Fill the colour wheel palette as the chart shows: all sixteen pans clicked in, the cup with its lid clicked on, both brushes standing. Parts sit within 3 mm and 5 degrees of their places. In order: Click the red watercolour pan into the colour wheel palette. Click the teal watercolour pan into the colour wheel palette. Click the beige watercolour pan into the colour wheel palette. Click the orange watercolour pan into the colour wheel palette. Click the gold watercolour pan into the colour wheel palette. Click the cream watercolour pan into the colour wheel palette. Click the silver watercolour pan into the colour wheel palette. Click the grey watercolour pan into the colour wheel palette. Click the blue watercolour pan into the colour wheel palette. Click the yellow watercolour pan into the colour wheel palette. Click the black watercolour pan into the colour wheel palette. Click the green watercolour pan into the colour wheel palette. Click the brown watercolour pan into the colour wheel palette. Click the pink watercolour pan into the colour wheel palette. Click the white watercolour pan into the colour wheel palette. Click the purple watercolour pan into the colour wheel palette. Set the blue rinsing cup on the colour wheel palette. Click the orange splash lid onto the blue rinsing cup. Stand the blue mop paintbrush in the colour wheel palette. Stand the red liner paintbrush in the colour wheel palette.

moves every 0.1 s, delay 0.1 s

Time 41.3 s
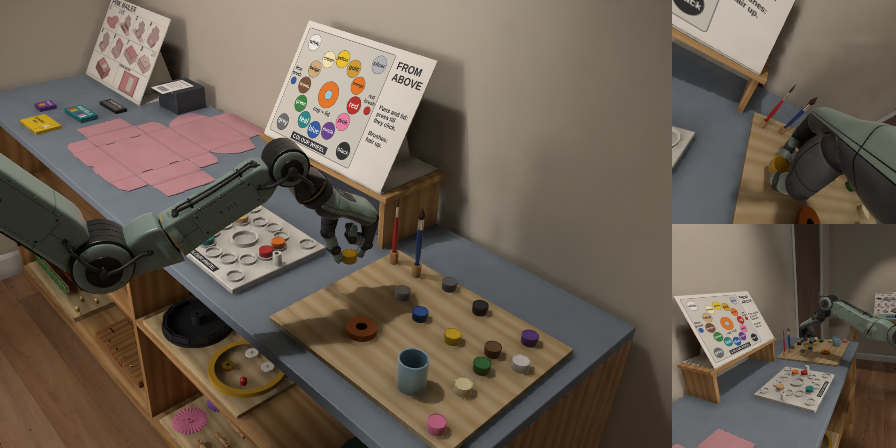C531 R506682534505600501592495538013t520533648i521577650m508554576r487551567e405655482

R459501552500493500500
R459502552500493500500
R459505551500492501500
R459507550500491501500
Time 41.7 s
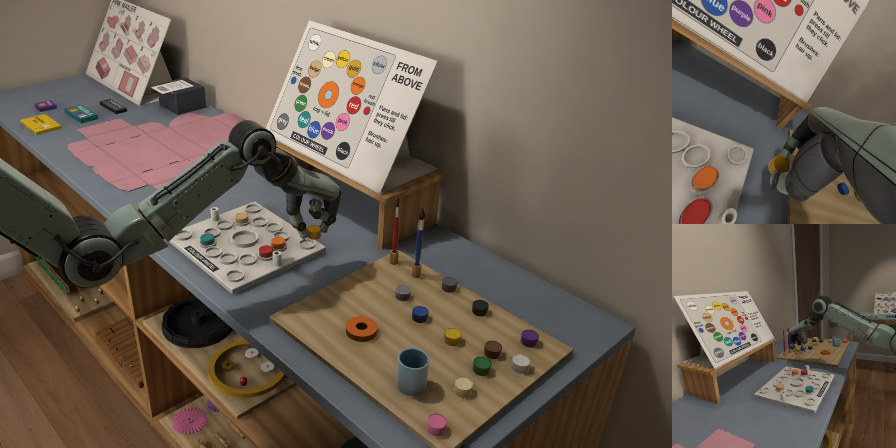C531 R487683556505600501588495548013t520533648i521577650m508554576r487551567e396657490

R464510543501494501500
R471512534501497500500
R482514521
R492514510500499501500
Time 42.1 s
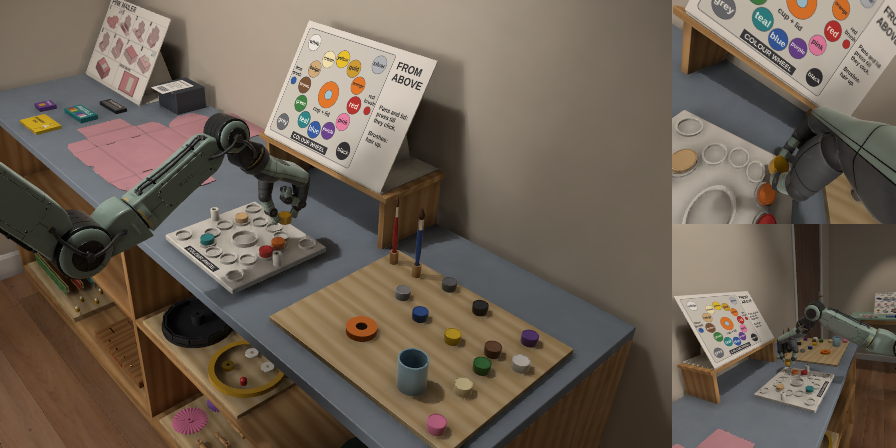C531 R471687575504600502583495556013t520533648i521577650m508554576r487551567e389658496

R498508503
hold
R500500500501500500500
hold
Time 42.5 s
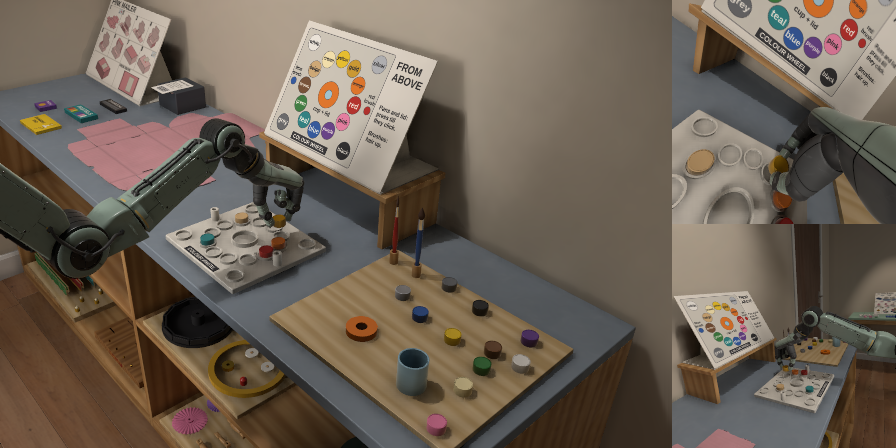C531 R469691578503600501583496556013t520533648i521577650m508554576r487551567e388658496

hold
hold
R502505499
R502511499
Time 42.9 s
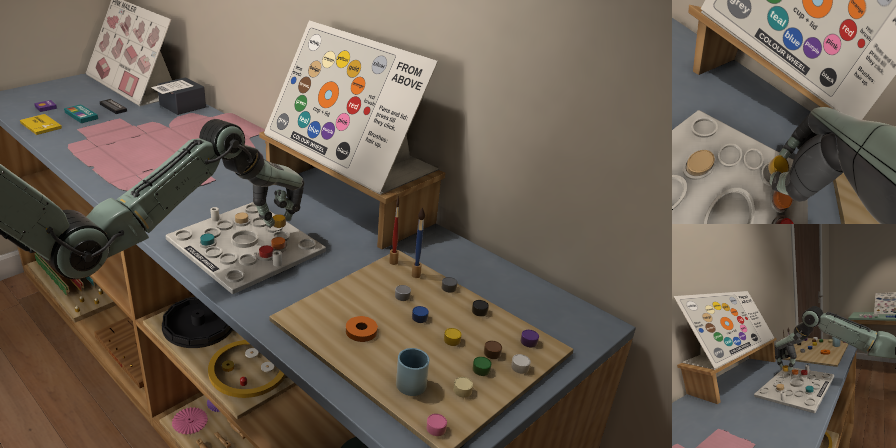C531 R469691578504600502583496556013t520533648i521577650m508554576r487551567e388659496

R502513499
R501512500
R500510500
R499509500
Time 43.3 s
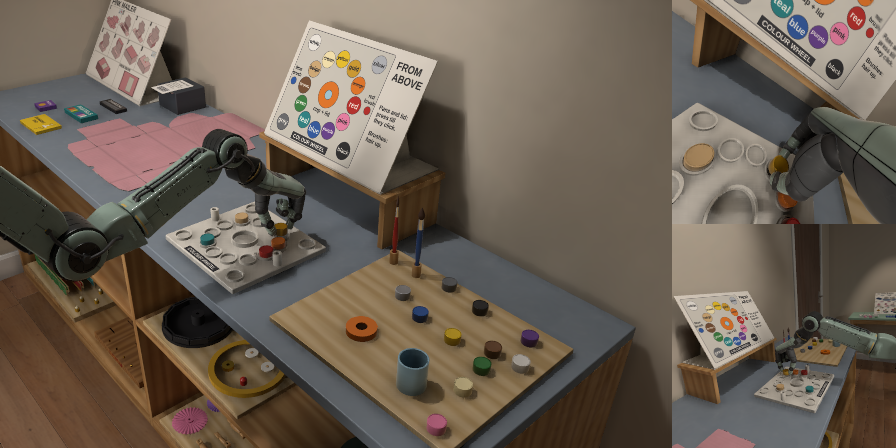C531 R470697578503600502583496556013t520533648i521577650m508554576r487551567e388659495

R499508500
R500507501
R499507501
R499506501
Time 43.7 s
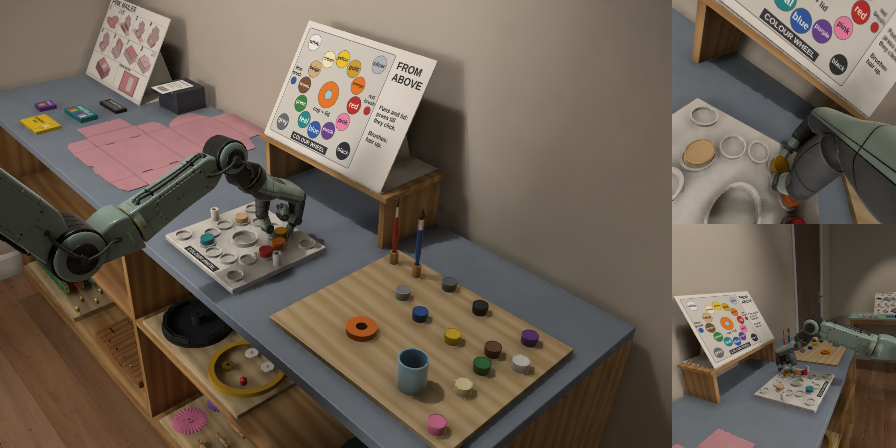C531 R470699577504600502583496556013t519533648i521577650m508554576r487551567e387659495

hold
R499506501t504517495
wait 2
R500504501t503514497i502487497
R500502501t501505499i501496499
R500501501t499500500i500501500
Rt500499500
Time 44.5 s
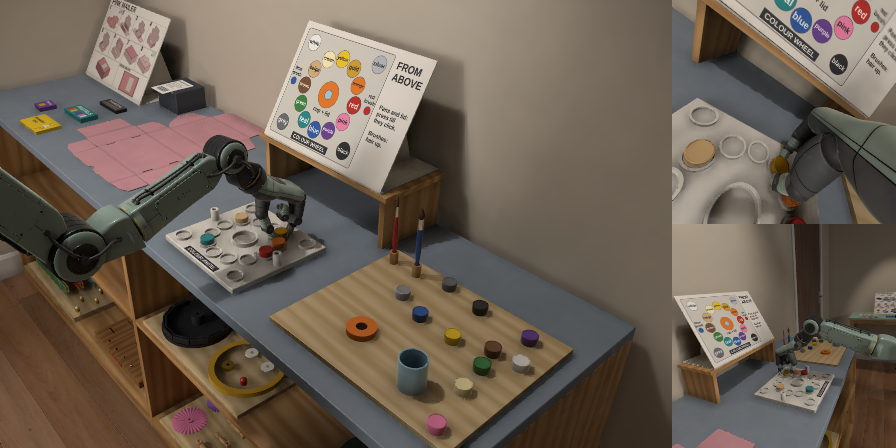C531 R470699577504600502583496556014t519532648i521577650m508554576r487551567e387659495

R500500500i500501500
R500498500t501500500i500501500
R500488500t501498500i500502500
R498477501500499499500
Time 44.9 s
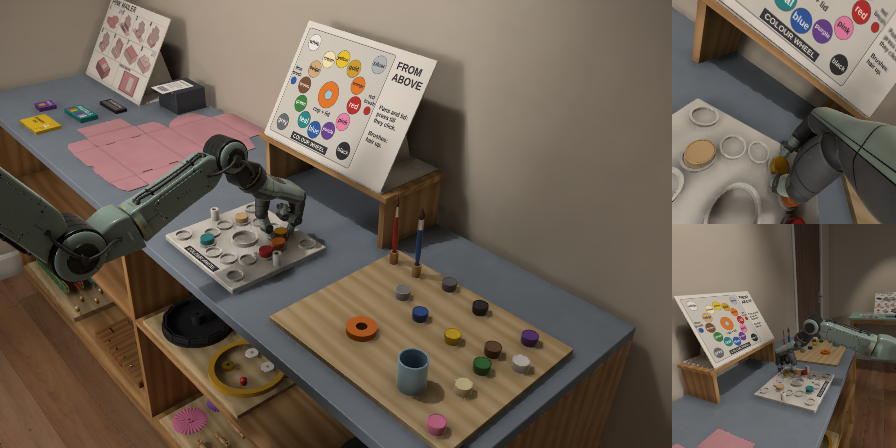C531 R470699578503600502583496556017t519530648i521579650m508554576r487551567e387659495

R488470503500497499500
R476469505500495500500i499502500m500499506r500498505
R460472507500490501500i499502500m500498509r500498506
R446478508499485501500m500498509r500499506
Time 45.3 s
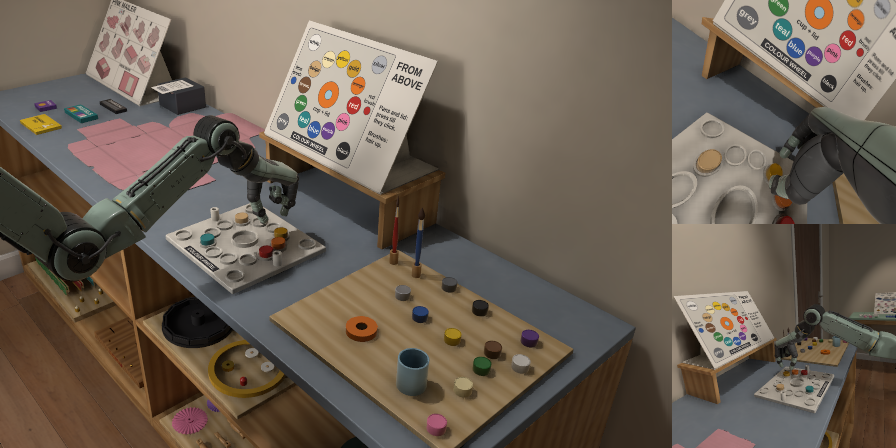C531 R464687579505600503580495560019t519529648i520581650m508553577r487551568e386660496

R439483507499483500500i500501500m500498505r500499507
R437487506499483501500m500500503r500499506
R438489508500483502500m500501502r500499505
R441492510500482501500m500501502
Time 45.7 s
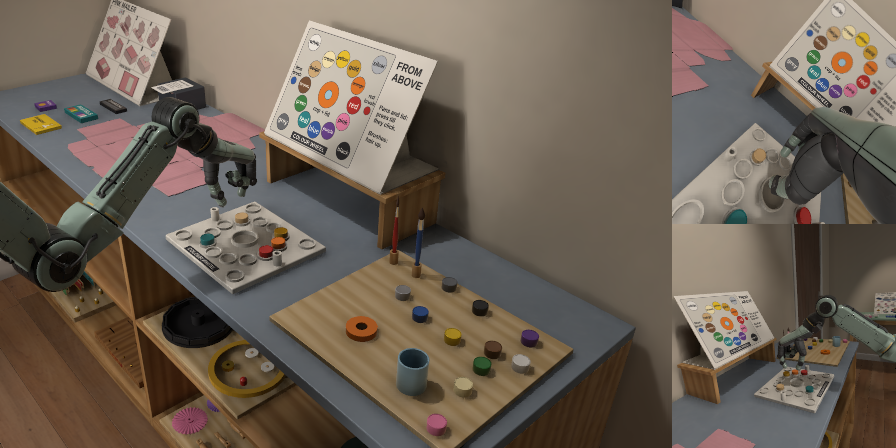C531 R439679581504600503564495577019t519529648i520583650m508551586r487549577e377664493

R447498508499486501500m500501502
R456503506499491501500
R473509504500495501500m499501502
R488512502500497502500
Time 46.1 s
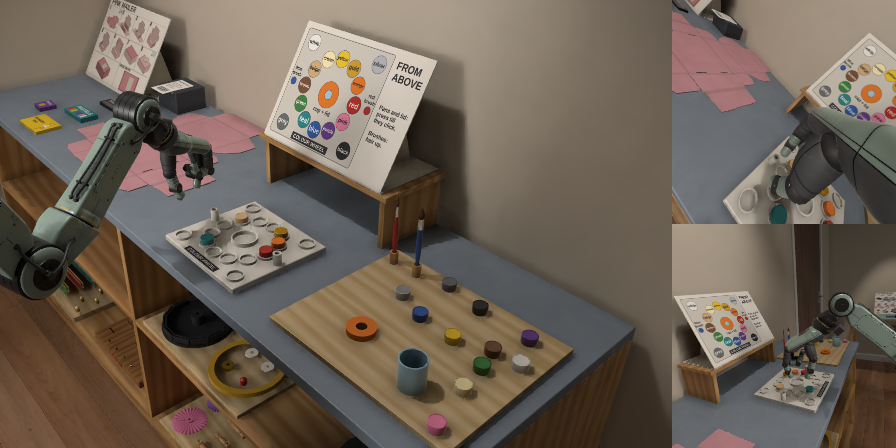C531 R416677584504600504547495588020t519529648i520583650m508552588r487548580e369667491

R497509501
hold
hold
hold
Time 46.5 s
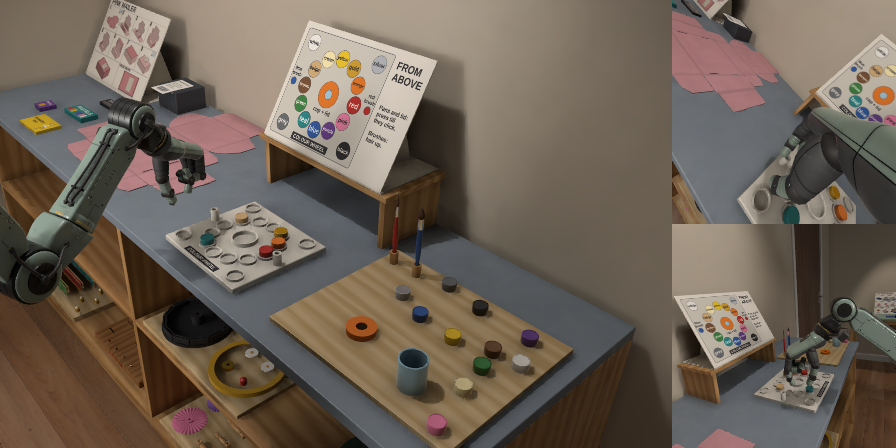C531 R413680585502600504544496589020t519529648i520583650m508552590r487548580e367668489

B501500498
B502500493
B505500486
B507500478
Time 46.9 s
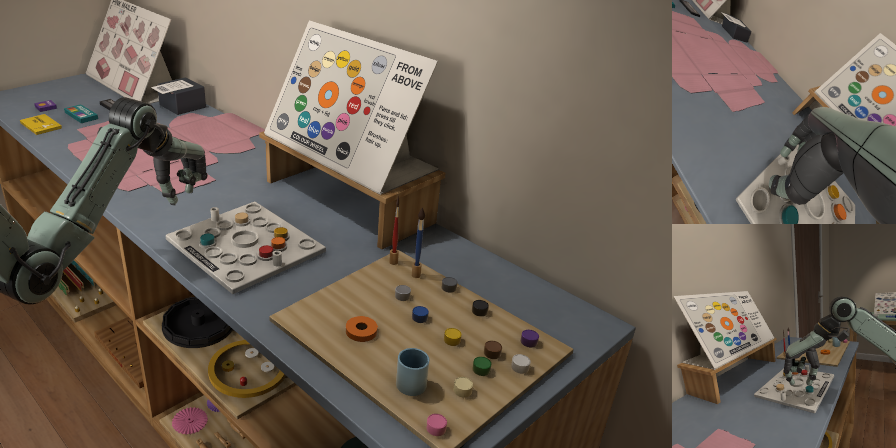C531 R414680584502600504545496589020t519529648i520583650m508552590r487548580e368668489

R501501500 B510500471
B512500464
R501500499 B514499458
B516499452
